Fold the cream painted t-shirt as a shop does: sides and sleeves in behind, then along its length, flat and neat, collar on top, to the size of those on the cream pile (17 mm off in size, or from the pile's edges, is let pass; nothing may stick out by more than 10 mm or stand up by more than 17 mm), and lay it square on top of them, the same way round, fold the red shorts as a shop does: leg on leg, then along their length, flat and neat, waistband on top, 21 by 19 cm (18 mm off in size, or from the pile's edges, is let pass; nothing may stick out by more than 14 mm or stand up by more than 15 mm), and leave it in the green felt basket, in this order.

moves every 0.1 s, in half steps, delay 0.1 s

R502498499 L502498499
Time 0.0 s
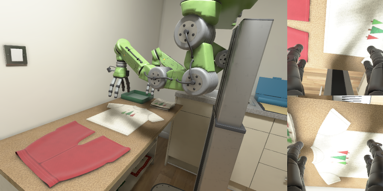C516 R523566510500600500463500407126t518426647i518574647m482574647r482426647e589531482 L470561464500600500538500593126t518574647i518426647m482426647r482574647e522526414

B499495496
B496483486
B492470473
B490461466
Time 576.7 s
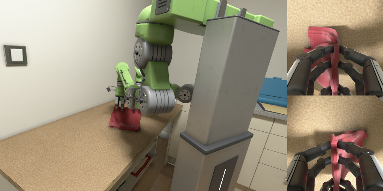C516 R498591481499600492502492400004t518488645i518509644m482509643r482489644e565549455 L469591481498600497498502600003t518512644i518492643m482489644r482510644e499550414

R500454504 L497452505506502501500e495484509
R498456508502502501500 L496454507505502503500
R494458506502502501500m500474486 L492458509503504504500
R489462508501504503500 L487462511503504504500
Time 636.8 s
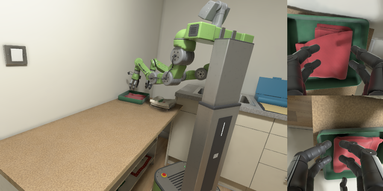C516 R519588625487599498468494405011t518487647i518514647m482514647r482486646e590543583 L483588618487598518531487594062t518539646i518461647m482460646r482539646e531548544

R477512496502500505500t500505500i500495500m500494500r500505500 L504496472496500498500
R478514495502500505500t500505500i500495500m500494500r500505500 L502496471496500498500i500501500m500501500
R477516492500500504500t500505500i500495500m500494500r500505500 L503496470495500497500r500499500
R477516492499500506500t500504500i500495500r500505500 L504496468
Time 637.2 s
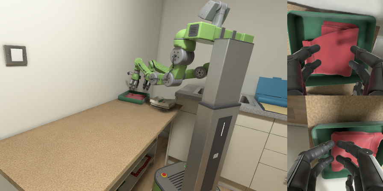C516 R513591624484599498468493405000t518493647i518509647m482507647r482491647e587541583 L484587613488598515531489594061t518538646i518462647m482461646r482539646e532549541

R479518493t500501500i500497500m500498500r500503500 L504496468496502498500
R483518493500500504500t500507497i500490496m500489495r500510496 L504496468496500498500
R491518495t500515492i500479489m500478488r500521489 L503496470494500499500
R497520496501500503500t500517491i500477487m500475486r500523487 L503498470
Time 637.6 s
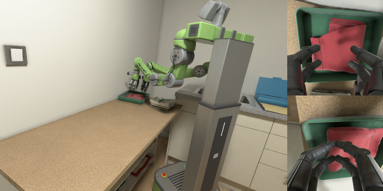C516 R509595623482598497469491405000t518495647i518507647m482505647r482493647e586540583 L484587607489599513531491594061t518538646i518462647m482462646r482538646e532550538

R503522499t500509496i500487494m500486493r500513494 L504498472496500498500
R504524497t500502499i500496498m500495498r500504498 L503500474496500498500
R505522498m500496498 L503498479496500498500
R503520499t500502498i500496498r500504498 L501498485
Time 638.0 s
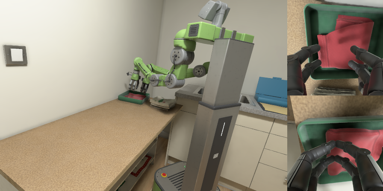C516 R509600623481598497469492405000t518495647i518507647m482505647r482493647e586541583 L484587601490599511532493595061t518538646i518462647m482462646r482538646e533550535

R503518499i500496498 L503498490498500499500
R504518497r500504498 L504498493
R505516498 L504498493
R503514499t500503499
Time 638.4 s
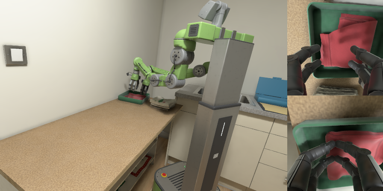C516 R509604623481598497469492405000t518494646i518507646m482505647r482492647e586542583 L484587600491599510532493595061t518538646i518462647m482462646r482538646e533550534

R503514499t500511495i500484492m500484491r500516492 L505498496
R503512499t500520489i500473483m500472482r500528483
R505512498t500523486i500469479m500468478r500532479 L504498497
R503508499t500522487i500469480
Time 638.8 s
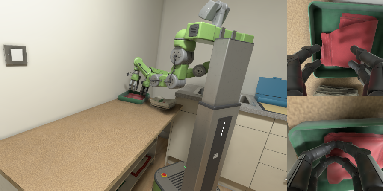C516 R509607623481598498469492405000t518496646i518506646m482504646r482494646e586542583 L484587599491599510532493595061t518538646i518462647m482462646r482538646e533550534

R504506497r500531480
R503504499t500522487r500532480
hold
Rm500468479
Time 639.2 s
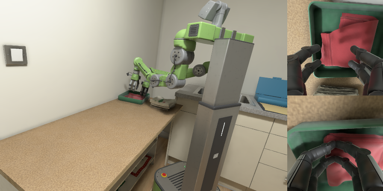C516 R509609623481598498469492405000t518496645i518506645m482503646r482494646e586542583 L484587599491599510531493595061t518538646i518462647m482462646r482538646e533550534

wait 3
R504494497
R504490497
R504484497
R504478497
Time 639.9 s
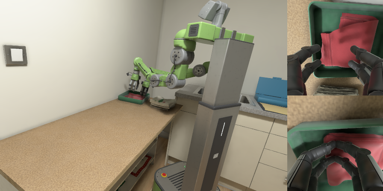C516 R509608623481598498468492405000t518496645i518506645m482503646r482494646e586543583 L484587599491599510532493595061t518538646i518462647m482462646r482538646e533550534

R503474499
R503470499
R503466499t500521488i500469481m500469480r500531481
R505466498t500508494i500483490m500484489r500517490
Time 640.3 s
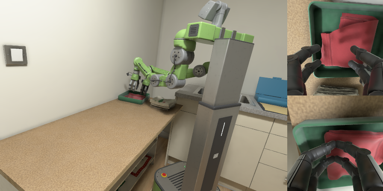C516 R509602623481598498468492405000t518496645i518506646m482503646r482494646e586542582 L484587599491599510531493595061t518538646i518462647m482462646r482538646e533550534

R506468497t500482501i500513500m500514500r500487500
R506468497t500465501i500534501m500537501r500466501
R506468497t500468502i500537502m500538502r500464502
R508470498t500476500i500528501m500529501
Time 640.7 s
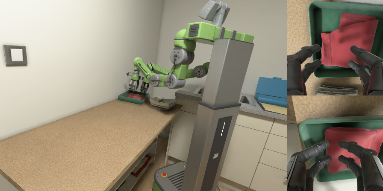C516 R509596623481598498468492405034t518473647i518523647m482523647r482476647e586542582 L484587599491599510531493595061t518538646i518462647m482462646r482538646e533550534

R510470499
R513472498498500499500
R515472497
R517472498496500498500
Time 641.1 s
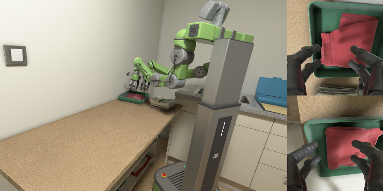C516 R511591622481598497468491406069t518457646i518542646m482542647r482458647e587541582 L484587599491599510531493595061t518538646i518462647m482462646r482538646e533550534

R520474497
R522476498496500498500
R522478498496500498500
R519482499496500498500
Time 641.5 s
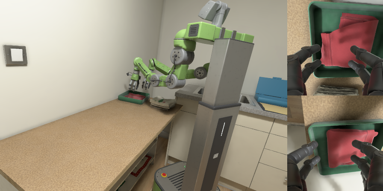C516 R515585622482598495468489406069t518457646i518543646m482543647r482457647e589541583 L484587599491599510531493595061t518538646i518462647m482462646r482538646e533550534

R516486500496500498500
R513490498
R508494498
hold
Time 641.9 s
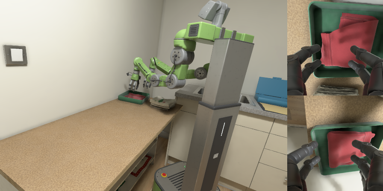C516 R517583622483598493468488406069t518457646i518543646m482543647r482457647e589541583 L484587599491599510531493595061t518538646i518462647m482462646r482538646e533550534

R505498498
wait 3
R503494499 L502494496
R503484499e496482503 L502482496e499484502
R503466499e498466504 L503466499e499466502
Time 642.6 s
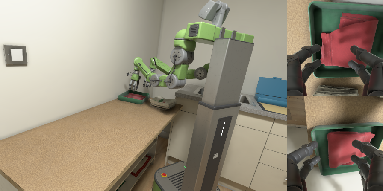C516 R517583622483598493468488406069t518457646i518543646m482543647r482457647e589540583 L484586599491599510531493595061t518538646i518462647m482462646r482538646e533549534

R503450499e498454504 L504452500e498454504
R504444497e495450504 L504446497e497452505
R504448497e496450503 L504446497e497452505
R504452497e498450504 L503450499e498452504
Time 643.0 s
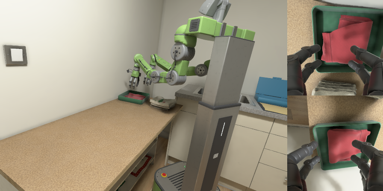C516 R517573622483598493468488406069t518457646i518543646m482543647r482457647e589531584 L484577599491599510531494595061t518538646i518462647m482462646r482538646e533540534

R503454499e498452504 L502454501e498452504
R504456500e498454504 L503456499e498456504
R504456500e498454504 L503456499e498458504
R504458497e499454502 L504456497e498458504
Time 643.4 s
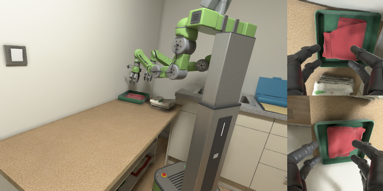C516 R517564622483598493468488406069t518457646i518543646m482543647r482457647e589522584 L484568599491599510531493595061t518538646i518462647m482462646r482538646e533531534

R504464497e499458502 L503464499e499460502
R504480497e499472502 L503480499e499476502
Re498486504
L503498499
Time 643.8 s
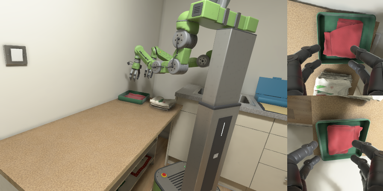C516 R517558622483598493468488406069t518457646i518543646m482543647r482457647e589516583 L484562599491599510532493595061t518538646i518462647m482462646r482538646e533525534

hold
hold
R508496498t500499500i500501500m500501500r500499500 L507498495t500501501i500499500m500499500r500501500
R516498495t500493500i500507500m500507500r500493500 L513496493t500507501i500493500m500493500r500507500
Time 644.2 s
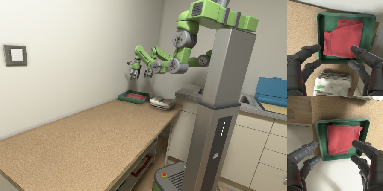C516 R517559622483598493468488406069t518457646i518543646m482543647r482457647e589516583 L484562599491599510532493595061t518538646i518462647m482462646r482538646e533525534

R525498491t500488500i500512500m500512500r500488500 L521496491501500503500t500512500i500487500m500488500r500513500
R535500487498498499500t500487500i500514500m500514500r500486500 L527496488t500516500i500483500m500483500r500517500
R547500485t500491500 L537498482501500503500t500513500i500486500m500486500r500514500
R556502481 L545498477501500503500
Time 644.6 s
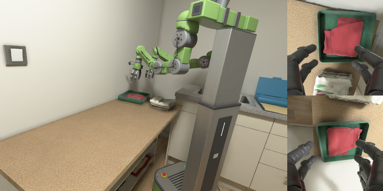C516 R521559621483598493468488406090t518446647i518553647m482553647r482447647e592519582 L487562597490599510532493595083t518550647i518451647m482451647r482549647e536527531

R563504477 L551498473500500504500
R566504475499500497500 L553498470502500505500
R567506473 L556500469
R565506474 L555500466501500503500
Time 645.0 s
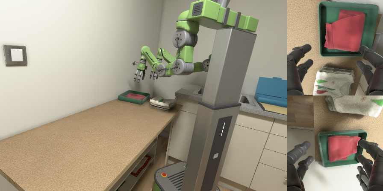C516 R535559616483598493468488406099t518442647i518558647m482558647r482442647e603528576 L498562591486598512532493595099t518557647i518442647m482443647r482557647e545531522

R565506474497500496500 L555500466501500503500
R565506474 L556500465501500503500
R565508474 L558502461501500503500
R565508474497498496500 L557504458500500504500
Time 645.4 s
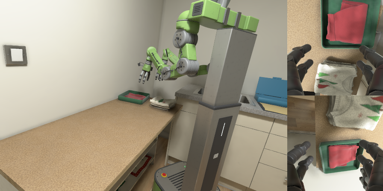C516 R548561611484598493468488406099t518442647i518558647m482558647r482442647e614532571 L509562584484598513532493594099t518557647i518442647m482443647r482557647e553534513

R564508471 L558506457
R562508470 L559506455501500503500
R561508472500500496500 L556506456501500503500
R557508474 L552506455
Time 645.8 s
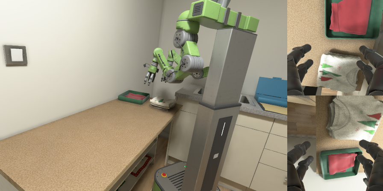C516 R559562606485599492469488406099t518442647i518558647m482558647r482442647e621533566 L520563577481597514532492594099t518557647i518442647m482443647r482557647e558536504

R547508478497500496500 L544506461499500502500
R537508482497500496500 L535506469499500502500
R526504487 L525504479
R516502493 L514502487
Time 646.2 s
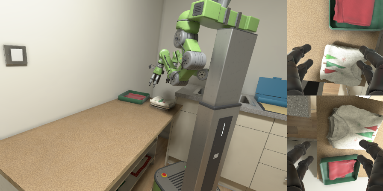C516 R570564601487599491468488406099t518442647i518558647m482558647r482442647e630533559 L529564568479597515532493594099t518557647i518442647m482443647r482557647e562538493

L507500492
R504500497
hold
hold
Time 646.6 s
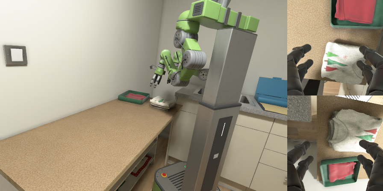C516 R571564600488599491468488406099t518442647i518558647m482558647r482442647e631533558 L530564567479597514532493594099t518557647i518442647m482443647r482557647e562537492

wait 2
R501500498
R498500499 L503500499
hold
R501500498
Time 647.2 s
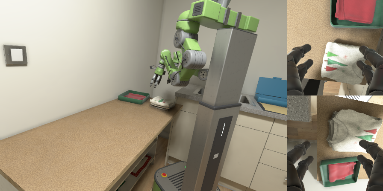C516 R570564600488599491468488406099t518442647i518558647m482558647r482442647e630533559 L531565567479597514532493594099t518557647i518442647m482443647r482557647e562538492

hold
hold
hold
hold
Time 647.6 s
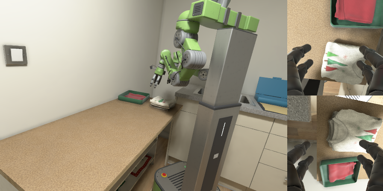C516 R571564600488599491468488406099t518442647i518558647m482558647r482442647e631533558 L531564567479597514532493594099t518557647i518442647m482443647r482557647e562538492

hold
hold
hold
hold
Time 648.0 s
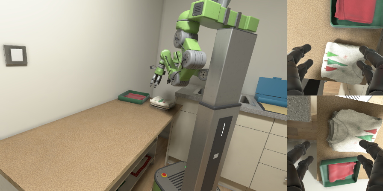C516 R571564600488599491468488406099t518442647i518558647m482558647r482442647e631533558 L531565567479597514532493594099t518557647i518442647m482443647r482557647e562538492

hold
hold
hold
hold
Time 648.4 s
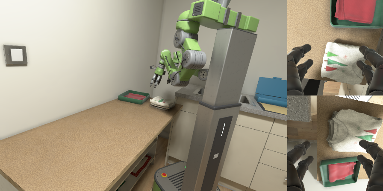C516 R571564600488599491468488406099t518442647i518558647m482558647r482442647e631533558 L531564567479597514532493594099t518557647i518442647m482443647r482557647e562538492

done
